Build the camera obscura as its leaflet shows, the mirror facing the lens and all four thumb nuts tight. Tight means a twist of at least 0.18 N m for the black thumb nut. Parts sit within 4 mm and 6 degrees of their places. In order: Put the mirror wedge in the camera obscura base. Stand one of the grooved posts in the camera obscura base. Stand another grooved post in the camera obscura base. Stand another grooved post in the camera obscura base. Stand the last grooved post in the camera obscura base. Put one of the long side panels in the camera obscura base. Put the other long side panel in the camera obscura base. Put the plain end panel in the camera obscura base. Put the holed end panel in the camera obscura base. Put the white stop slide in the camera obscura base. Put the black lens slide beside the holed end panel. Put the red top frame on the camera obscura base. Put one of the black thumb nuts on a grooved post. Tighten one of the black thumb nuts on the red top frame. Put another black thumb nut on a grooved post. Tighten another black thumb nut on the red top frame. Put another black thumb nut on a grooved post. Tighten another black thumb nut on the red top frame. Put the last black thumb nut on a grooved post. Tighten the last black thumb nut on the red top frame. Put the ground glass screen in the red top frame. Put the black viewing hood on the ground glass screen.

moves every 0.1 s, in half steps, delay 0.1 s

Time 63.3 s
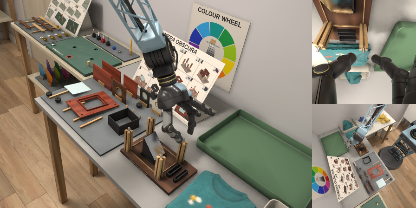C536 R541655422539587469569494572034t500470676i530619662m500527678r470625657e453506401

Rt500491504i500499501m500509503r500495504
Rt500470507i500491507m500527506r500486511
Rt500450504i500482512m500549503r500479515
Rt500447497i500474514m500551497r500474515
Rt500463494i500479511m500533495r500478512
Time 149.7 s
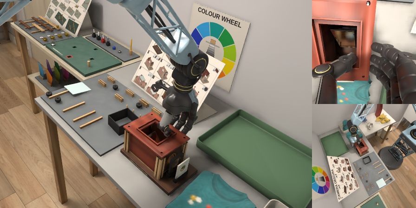C536 R532659430498600507571497570027t500473675i530524678m500523678r470523679e464514373

R502506501
R499508502
R499508502
R500508500
R500506500
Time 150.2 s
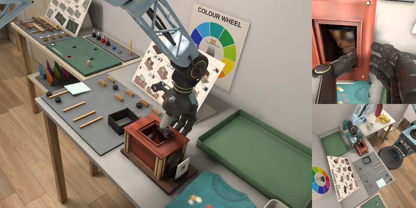C536 R533661430497600507571497570027t500473675i530524678m500523678r470523679e465515374

hold
R500500500
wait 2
R500500500t500521493i500489497m500489497r500488496
R501502498t500506498i500497499m500497499r500496499
R501504498t500499500i500501500m500501500r500501500
hold
Ri500501500m500501500r500501500
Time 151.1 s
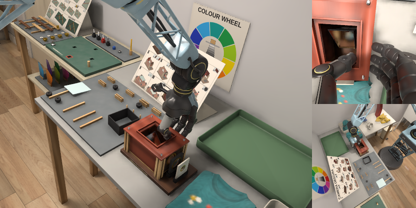C536 R533661430497600507571497570031t500471676i530525678m500525678r470525679e465516374

R500500500t500499500r500501500
R500484500t500497500i500503500m500503500r500503500
R500468500t500492500i500508500m500508500r500509500
R500460500t500491500
R498464499t500495500i500505500r500505499
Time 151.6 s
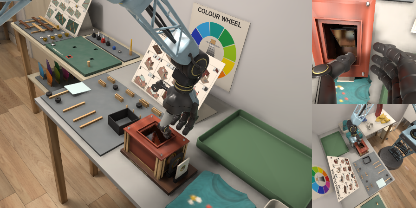C536 R533656430498600507571497570043t500465676i530532678m500531678r470532679e463513373

R500478500t500499500
R500492500
hold
Rt500501500
Rr500501500
Rt500492503i500513502m500508502r500512503
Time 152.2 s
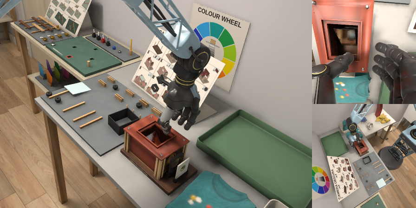C536 R533653430497600507571497570046t500464676i530533678m500533678r470533678e462511373

Rt500474506i500538503m500526504r500538503
Rt500455503i500574489m500539502r500574489
Rt500452498i500568483m500547498r500568483
Rt500466495i500546482m500534495r500546482
Ri500519488m500519496r500520488
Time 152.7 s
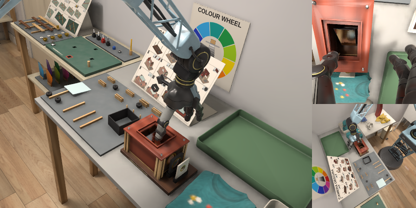C536 R533653430497600507571497570145t500416679i530611667m500584680r470610667e462511373

Rt500490496i500512491r500511492
Rt500495498i500509492r500510492
R499498502500498500500t500499499m500498500
R497490507500496500500t500504500i500504497m500494500
R494482515500492500500t500508500m500492500r500501499
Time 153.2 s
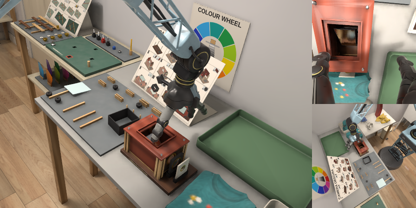C536 R533653430497600507570497571152t500409676i530623657m500589678r470624657e462511373

R485480531500486500500t500510500m500491500
R477482549500478500500t500510499m500490499
R469486567498470499500t500509499m500489499e501500524
R464490580496466498500t500507499m500489499e504504532
R462496584498462499500t500506500m500490500e506506537
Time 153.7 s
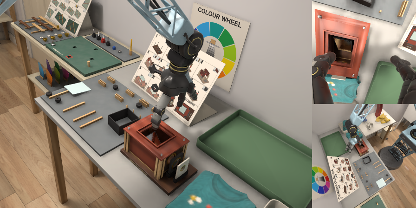C536 R526648445497600505552497585124t500424676i530625657m500571678r470624657e461510378

R463502586498458499500t500506500m500490500e508510543
R462504584498456499500t500507500m500489501e511514541
R461508581499456497500t500508500m500489501e510514539
R459512580499456497500t500509499m500488500e511516541
R461516581499456497500t500509500m500489500e514520545
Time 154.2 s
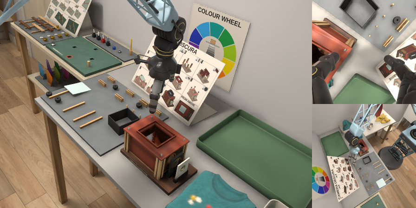C536 R516650465497600502517498598101t500432676i530625657m500557678r470624657e462513387

R464524580499456497500t500509500m500489500e515526546
R465532577499456497500t500509500m500489500
R466536575499458497500t500509500m500488500
R466540575502460496500t500509500m500488500
R467550567502462496500t500509500m500488500
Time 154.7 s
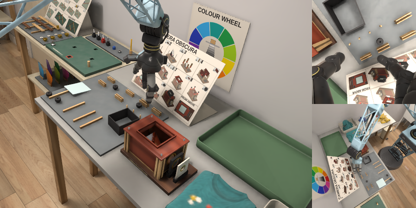C536 R506659488498600500473500596069t500445676i530625657m500538678r470624657e467522403

R471560557501464498500t500510500m500495500
R480562542501472498500t500511500m500495500
R488558523501480498500t500512500m500496500e518540523
R493544510501490498500t500512500e515530511
R498532504t500512500
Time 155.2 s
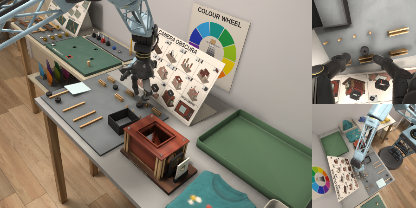C536 R501673498500600499451501587047t500459676i530625657m500529678r470624657e471532412

R498516499t500503499i500499501m500494498r500499501
Rt500510497i500494505m500483494r500495504
R501498498t500502500i500499500m500501500r500501500
Rt500502500i500501499m500501501r500501499
R499502502t500501501m500510503r500503498
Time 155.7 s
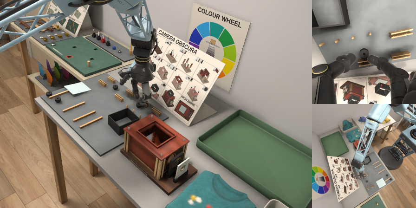C536 R501676498500600500451500587031t500469675i530623658m500523677r470624658e472534413

R502514501
R502528501502498501500
R501532503
R499528502
R497516501
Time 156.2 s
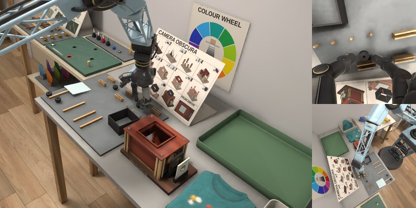C536 R501682498500600500451500587035t500470675i530625657m500528678r470625657e474537414

hold
hold
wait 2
Rt500503500m500497500
Rt500506500m500494500
Rt500509500m500490500
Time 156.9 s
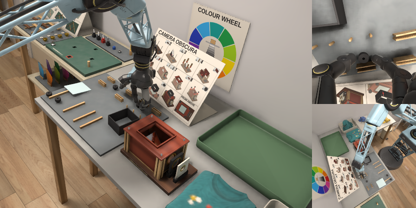C536 R501683498500600500451500587034t500470675i530625657m500528678r470625657e474538415

Rt500501500m500498500
Rt500504499i500497503m500494498r500498502
Rt500507498i500493506m500489496r500494505
Rt500509497i500493506m500486495r500491507
Ri500492506m500488496r500492507
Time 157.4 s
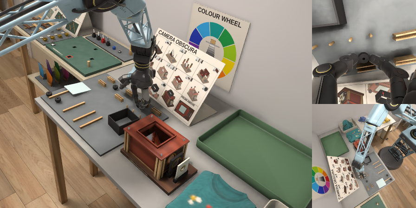C536 R501683498500600500451500587022t500476675i530621661m500521677r470621660e474538415

Rt500509497i500492506m500487496r500492506
Ri500492506r500492506
Ri500492505r500492505
Ri500492505r500492505
Ri500492505r500492505
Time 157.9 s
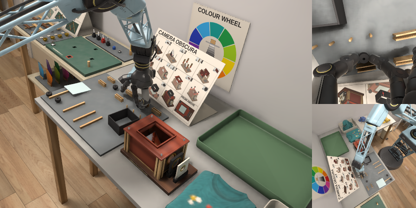C536 R501683498500600500451500587021t500476675i530609669m500521678r470609669e474538415

R500490500500498500500i500492505r500492504
R500472500500494500500
R503446493500480500500
R504424480500462500500i500498501r500495502
R509418465500448500500e495462435
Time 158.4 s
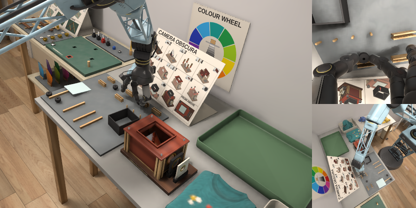C536 R501677498500600500444500583021t500477675i530600674m500521678r470599674e473535412

R512424451500440500500e500470424
R516436437500438500500e500476418
R519446430499438502500e500480418
R520454428497438501500e502486418
R520462428498438499500
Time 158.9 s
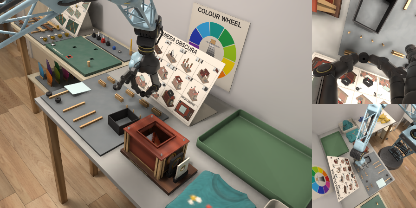C536 R505656482500600501407500537021t500477675i530599675m500521678r470595676e472525387

R519470424500438500500
R522472418499438502500
R523478414499440502500
R523486410499442502500e496510412
R520500422500452500500e498516423
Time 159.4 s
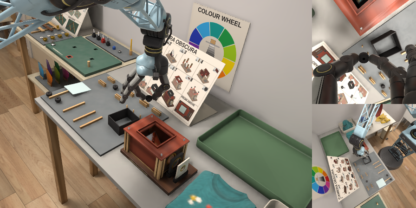C536 R511649460500600500402500479021t500477675i530599675m500521678r470595676e471525364

R515514443500472500500e501516451
R506518470498488499500
R503510488
R501502498
hold
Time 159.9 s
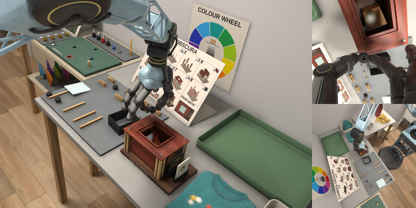C536 R514651450500600500408500461021t500477675i530599675m500521678r470595676e471527357

hold
R500502500
R500506500
R499510502
R497510501
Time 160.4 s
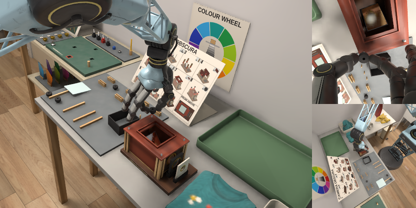C536 R514652450500600500408500461021t500477675i530599675m500521678r470595676e472527358

R498508499
R500508500
R502506501
R502504501
R502502501
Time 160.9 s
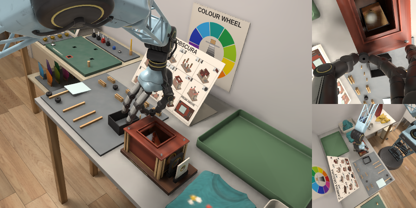C536 R514654450500600500408500461021t500477675i530599675m500521678r470595676e473528358

hold
R499502502
R497502501
R498502499
R500502496
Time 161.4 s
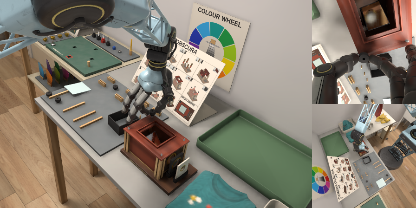C536 R514655450500600500408500461021t500477675i530599675m500521678r470595676e473528358

R499502497
R500504500
R501504503
hold
hold
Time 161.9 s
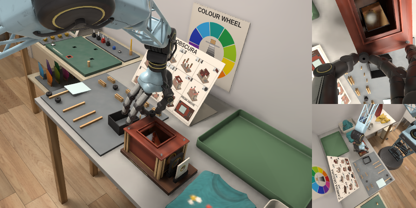C536 R514655450500600500408500461021t500477675i530599675m500521678r470595676e473529358

R499502502500538500500
R499502502500576500500e488476523
R499500502500588500500
R500500500500588500500
R500500500500590500500
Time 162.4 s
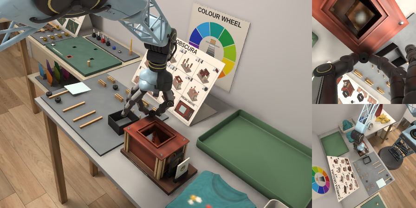C536 R514656450500600500402500521021t500477675i530599675m500520677r470595676e470522364

R500500500500592500500e483470534
R500500500500592500500
R500500500500592500500
R499500502500592500500e482474538
R499500502500592500500
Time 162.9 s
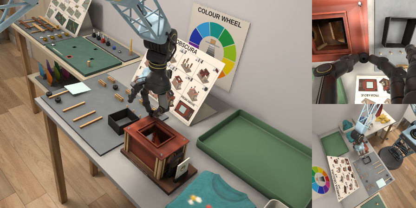C536 R514656450500600500454500589020t500476675i530599675m500520677r470595676e464514374

R499500502500594500500
R499500502498596499500
R500500500498596499500e480480542
R500500500500596500500
R500500500500598500500
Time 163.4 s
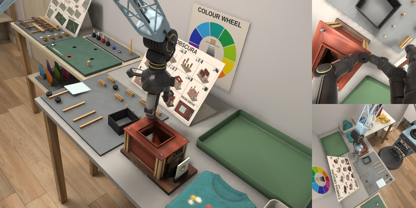C536 R514656450500600500541500591020t500476675i530599675m500520677r470595676e458508386

R499500502500598500500
R499500502500596500500
R497500501500596500500e479488539
R497500501500598500500
R497500501500600500500
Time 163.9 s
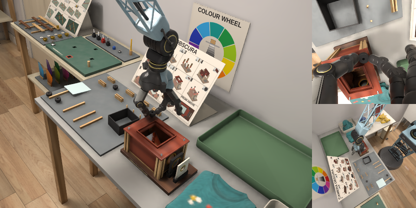C536 R514656450500600500598500521020t500477675i530599675m500520677r470595676e452504397

R497500501498600499500
R497500501498602499500
R497500501500602500500e481494540
R497500501500600500500
R500500500500600500500
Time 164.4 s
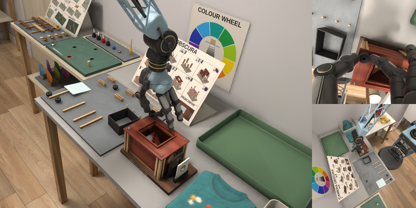C536 R514655450500600500573500432020t500477675i530599675m500521678r470595676e446502409

R499500502500602500500
R497500501500602500500e480500542
R497500501500600500500
R499500502500600500500
R499500502499602502500
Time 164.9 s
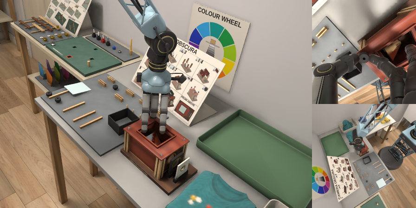C536 R514655450500600501485501401020t500477675i530599675m500521678r470595676e440502421

R499500502499602502500e481506544
R499500502498600499500
R499500502498590499500
R499500502500554500500
R499500502500518500500
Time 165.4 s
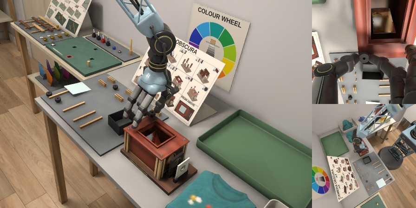C536 R514655450500600500418500443020t500477675i530599675m500521678r470595676e435503431

hold
hold
Rt500505498i500499500m500490496
R499498502500492500500t500502499i500499500m500497499
R499498502500458500500t500499500i500501500m500501500e510494476
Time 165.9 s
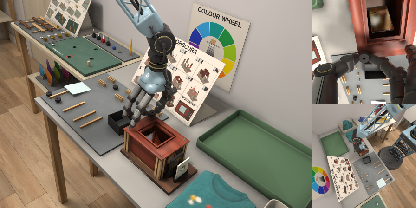C536 R514655450500600500418500443021t500477675i530598675m500522678r470595676e435503431

R497500501500420500500i500501500
R498500499500402500500t500499500
R500498500500398500500t500499500m500500499
R501498498500398500500t500496500m500503500
R501498498502400501500e526498450
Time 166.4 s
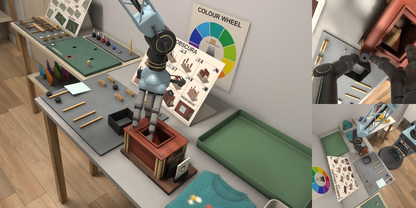C536 R514655451500600500481500402025t500476675i530599675m500524678r470595676e439502423

R500500500501402503500t500498500m500502500
R501500498499402502500t500499500i500512492r500514493
R500500500500402500500t500499500i500514491r500520489e522502453
R500500500502400501500i500515490r500520488
R501500498502400501500i500515489r500514490
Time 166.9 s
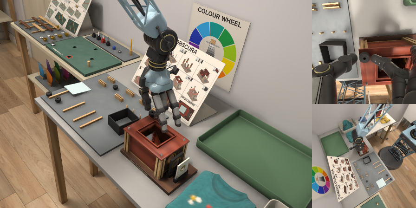C536 R514655450500600500575500434030t500472675i530612667m500526678r470613666e446502409

R500500500502402501500i500512491r500510492
R499500502500402500500t500499500i500508493r500507494
R500500500500402500500i500504497r500505496
R498500499500402500500e525510452
R499500497502402501500i500504496
